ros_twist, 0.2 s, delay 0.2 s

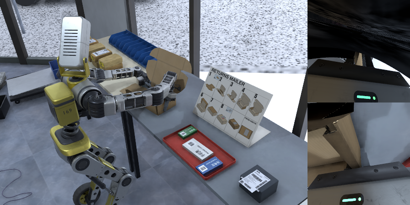R 492 -115 824, -35 -4 -94, 13 -99 0, 12. L 560 110 844, 0 -99 -16, 100 1 -4, 21. Base. Camera -350 -1436 1948, 42 71 -57, 83 -55 -7

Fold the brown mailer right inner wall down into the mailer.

right_twist: {linear: {x: 0.001, y: -0.001, z: 0.005}, angular: {x: 0.00, y: 0.00, z: 0.00}}
right_gripper: {position: 0.004}
left_twist: {linear: {x: -0.009, y: 0.091, z: 0.019}, angular: {x: 0.00, y: 0.00, z: 0.00}}
left_gripper: {position: 0.024}
cmd_vel: {linear: {x: 0.000, y: 0.000}, angular: {z: 0.00}}
